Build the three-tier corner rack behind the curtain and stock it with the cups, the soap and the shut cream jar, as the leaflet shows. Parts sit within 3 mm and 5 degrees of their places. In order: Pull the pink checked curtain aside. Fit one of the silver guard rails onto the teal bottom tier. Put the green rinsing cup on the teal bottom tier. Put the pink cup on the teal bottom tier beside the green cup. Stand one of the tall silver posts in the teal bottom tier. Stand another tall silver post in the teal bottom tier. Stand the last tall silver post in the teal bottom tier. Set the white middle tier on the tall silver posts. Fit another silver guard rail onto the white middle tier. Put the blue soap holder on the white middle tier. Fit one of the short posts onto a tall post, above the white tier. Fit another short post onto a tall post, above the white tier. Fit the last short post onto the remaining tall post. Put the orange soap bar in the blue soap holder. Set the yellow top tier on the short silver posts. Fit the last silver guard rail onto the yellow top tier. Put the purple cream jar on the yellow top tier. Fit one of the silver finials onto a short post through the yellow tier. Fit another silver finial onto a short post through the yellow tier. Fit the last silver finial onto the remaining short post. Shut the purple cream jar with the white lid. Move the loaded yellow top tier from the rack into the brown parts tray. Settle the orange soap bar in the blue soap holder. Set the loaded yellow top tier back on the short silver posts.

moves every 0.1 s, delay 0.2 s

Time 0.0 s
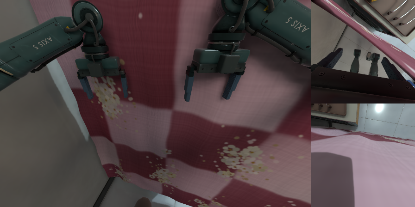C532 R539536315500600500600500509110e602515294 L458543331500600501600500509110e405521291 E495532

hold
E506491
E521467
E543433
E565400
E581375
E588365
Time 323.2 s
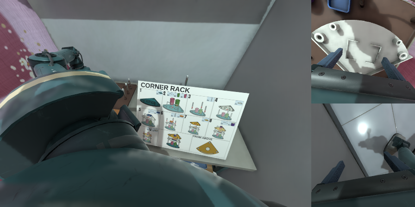C545 R559735156503600498406503535110e546605155 L385606400500600500401500516110e413539331 E552546

hold
hold
L500501500
L501503501
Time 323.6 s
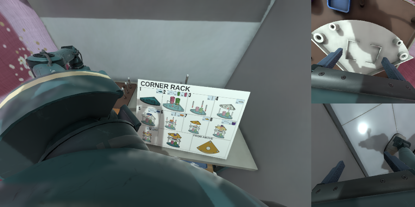C545 R559734156503600498406503535110e545605154 L385606400500600500401500516110e413539331 E552546

L501505501
L501505501
L501505501
L500504500
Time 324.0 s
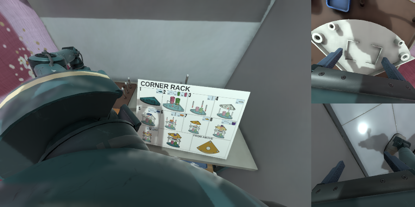C545 R559734156503600498406503535110e545605154 L385607400500600500401500516110e413540331 E552546

L500503500
L500503500
L501503500
L501503500
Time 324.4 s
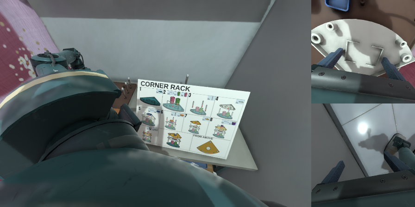C545 R559734156503600498406503535110e545605154 L386609400500600500401500516110e414540332 E552546

L500503500
hold
L499503500
L499503500
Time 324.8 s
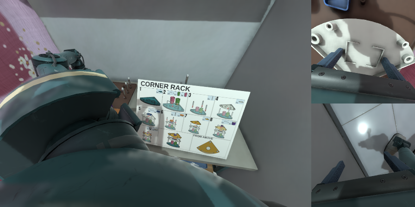C545 R559734156503600498406503535110e545605154 L386610400500600500401500516110e414540332 E552546

L500503500
L500503500
L500503500
L500500500
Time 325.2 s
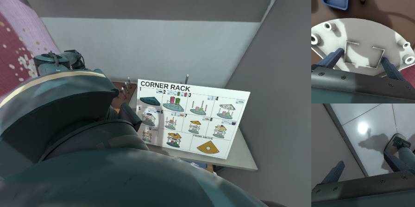C545 R559734156503600498406503535110e545605154 L386611400500600500401500516110e415541333 E552546

hold
hold
hold
hold
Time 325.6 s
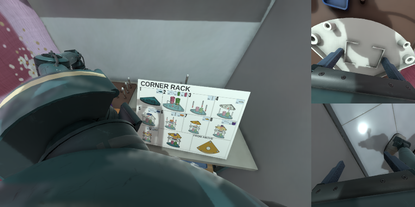C545 R559734156503600498406503535110e545605154 L386611400500600500401500516110e415541333 E552546

hold
L500500500500500500460
L500500500500500500460
L500500500500500500460
L499500500500500500490
L499500500500500500490
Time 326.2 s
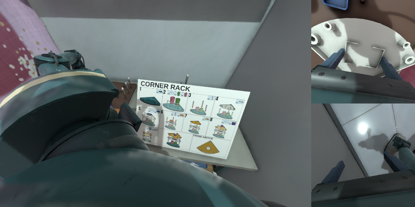C545 R559734156503600498406503535110e545605154 L386611400500600500401500516098e415541333 E552546

L500500500500500500490
hold
hold
hold
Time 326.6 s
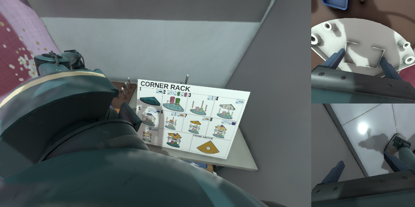C545 R559734156503600498406503535110e545605154 L385611400500600500401500516098e415541333 E552546

hold
R500499500 L500499500
R500494500e500494500 L500494500e500494500
R500486500e501485501 L500486499e501485501
R500478500e498478497 L500477500e500479500
R500473500e493474490 L500472500e498477498
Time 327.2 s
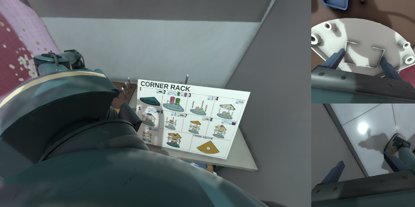C545 R559734156503600498406503535110e545605153 L385611400500600500401500516098e415541333 E552546

R500474500e495476492 L500474499e498478498
R500477500e498478498 L500477499e499479499
R500480501e501479502 L501479500e500479500
R499482500e503481505 L501482500e501479501
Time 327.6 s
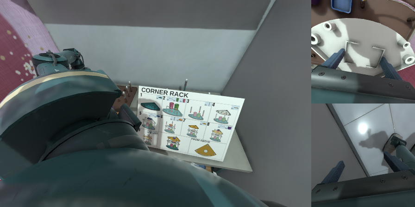C545 R559732156503600498406503534110e544604151 L385609400500600500401500516098e415540332 E552546

R500488501e507486511 L500488500e503483503
L500495500
hold
R500501499
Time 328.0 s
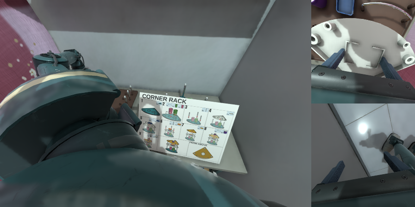C545 R559734156503600498406503535110e545605153 L385611400500600500401500516098e415541333 E552546

hold
hold
L505493498
L511485496499500500500
